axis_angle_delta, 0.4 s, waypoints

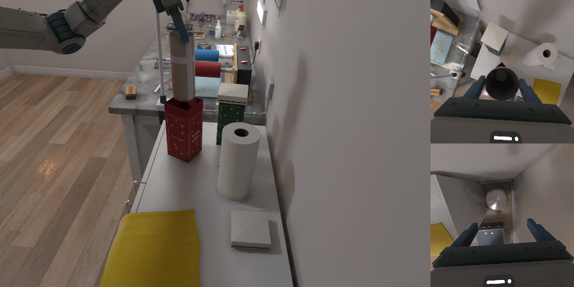R 724 -239 225, 0 0 -100, 0 -100 0, 110. L 548 617 443, 31 9 -95, 30 -96 0, 74. Camera 671 -225 687, -1 80 -60, 100 5 5

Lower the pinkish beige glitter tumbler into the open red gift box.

right position: 0.0 0.0 0.0; rotation: 0.71 -0.40 -0.58 0.1
left position: 0.1 -0.1 -16.6; rotation: 0.07 1.00 0.01 0.6; gripper: 6.4
